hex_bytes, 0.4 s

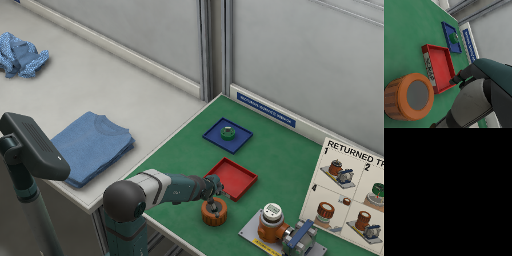R 18 1467 1134, 34 94 -4, 18 -2 98, 67, tips 15 -9 124, 15 102 125, 6 44 71. Base. Camera 1570, -3 71 71, 100 5 0

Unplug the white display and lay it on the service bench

57778E7518EC955ACD50F8008008008008008008007F3811800800800
